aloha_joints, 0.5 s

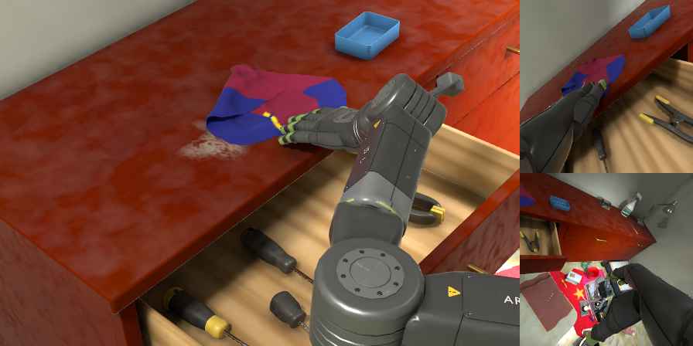R joints 150 6 -64 97 -89 115 -89, 434 51 996, 0 0 -100, 100 0 0, 96, tips 15 -12 123, 21 106 124, 4 106 125, -13 107 122, -28 104 102. L joints -31 98 58 104 57 -64 67, 604 508 735, 16 1 -99, -80 -58 -14, 30, tips 56 -104 74, 27 -143 97, 4 -155 100, -17 -145 97, -40 -123 85. Torso joints 44. Camera -311 634 1466, 78 0 -62, -4 -100 -5
[-0.537, 1.715, 1.014, 1.812, 0.997, -1.120, 1.161, 0.32, 0.056, -0.104, 0.074, 0.027, -0.143, 0.097, 0.004, -0.155, 0.100, -0.017, -0.145, 0.097, -0.040, -0.123, 0.085, 2.625, 0.104, -1.124, 1.685, -1.549, 2.014, -1.562, 1.00, 0.015, -0.012, 0.123, 0.021, 0.106, 0.124, 0.004, 0.106, 0.125, -0.013, 0.107, 0.122, -0.028, 0.104, 0.102, 0.044]

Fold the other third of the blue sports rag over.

[-0.475, 1.515, 1.040, 1.796, 1.151, -1.018, 0.720, 0.29, 0.055, -0.104, 0.074, 0.027, -0.143, 0.097, 0.004, -0.151, 0.104, -0.018, -0.145, 0.098, -0.040, -0.123, 0.085, 2.626, 0.102, -1.124, 1.683, -1.549, 2.015, -1.563, 1.00, 0.015, -0.012, 0.123, 0.021, 0.106, 0.124, 0.004, 0.106, 0.125, -0.013, 0.107, 0.122, -0.028, 0.104, 0.102, 0.044]
